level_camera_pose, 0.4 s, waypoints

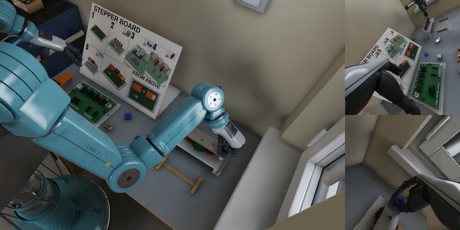R 218 668 350, 0 100 0, 80 0 -60, 1, tips 0 35 124, 30 59 125, 6 44 71. L -346 606 625, 0 100 0, -95 0 -31, 96, tips 15 12 123, 21 -106 124, 4 -106 125. Base. Camera 786, 6 81 58, 100 -7 0
R555667337500600500580500440001t500500500i500500500m500500500 L414651406500600500405500469096t500500500i500500500m500500500 B500500500

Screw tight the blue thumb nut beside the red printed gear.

R555667337500600500580500440000t509504500i494494498
